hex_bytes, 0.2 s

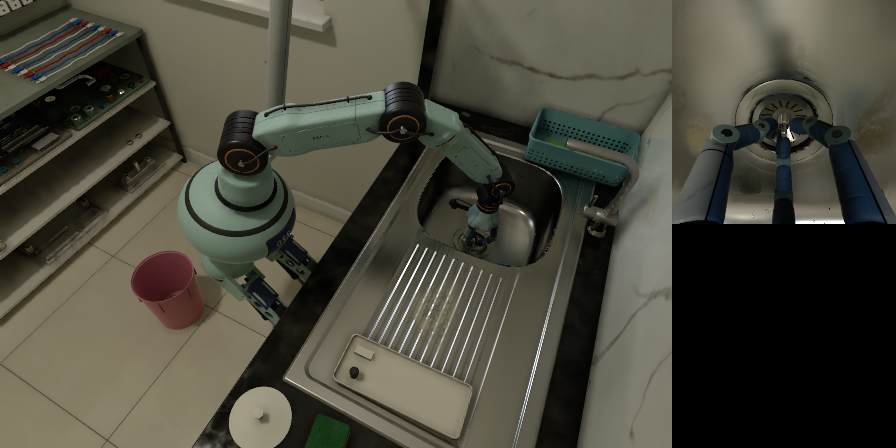R 411 1057 817, 0 100 0, 85 0 53, 17, tips 0 -17 146, 14 8 146, -14 7 146. Base. Camera 1714, -1 77 64, 100 1 0

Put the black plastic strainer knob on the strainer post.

7F580477A800800800E1180080080080080080080280280C800800800
